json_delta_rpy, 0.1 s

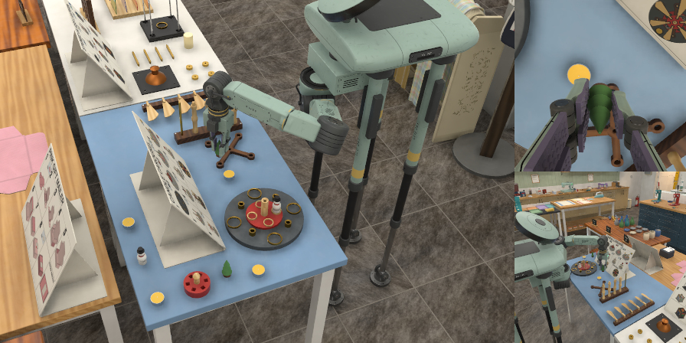R 601 48 126, 1 0 -100, 64 -77 1, 22. Base. Camera 1065 1433 1430, -29 -66 -70, -93 38 2

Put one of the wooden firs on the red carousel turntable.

{"arm": {"position": {"x": -5.1, "y": 10.9, "z": -1.4}, "rotation": {"roll": 0.3, "pitch": 0.2, "yaw": 3.4}, "grip": 0.14}}
